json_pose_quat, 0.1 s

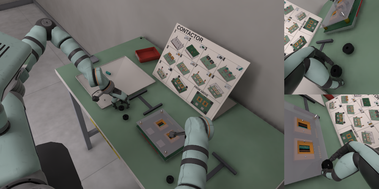R 625 -149 918, -1 0 -100, 69 72 -1, 11, tips 13 22 104, 12 56 106, 6 37 53. L 483 161 873, 0 0 -100, -87 49 0, 26, tips 13 -13 105, 12 -66 106, 5 -37 62. Base. Camera 211 -488 1647, 36 61 -70, 86 -51 0
{"right": {"position": [0.625, -0.149, 0.918], "rotation": [0.003, -0.372, -0.928, 0.003], "gripper": 0.011, "thumb": [0.013, 0.022, 0.104], "index": [0.012, 0.056, 0.106], "middle": [0.006, 0.037, 0.053]}, "left": {"position": [0.483, 0.161, 0.873], "rotation": [0.001, -0.504, 0.864, -0.001], "gripper": 0.026, "thumb": [0.013, -0.013, 0.105], "index": [0.012, -0.066, 0.106], "middle": [0.005, -0.037, 0.062]}, "base": [0.000, 0.000, 0.000]}

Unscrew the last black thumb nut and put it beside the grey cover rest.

{"right": {"rotation": [0.002, -0.192, -0.981, 0.002], "gripper": 0.000, "thumb": [0.014, 0.037, 0.099], "index": [0.016, 0.035, 0.099], "middle": [0.006, 0.038, 0.053]}, "left": {"gripper": 0.025, "thumb": [0.012, -0.013, 0.105], "index": [0.012, -0.065, 0.106], "middle": [0.005, -0.036, 0.061]}}
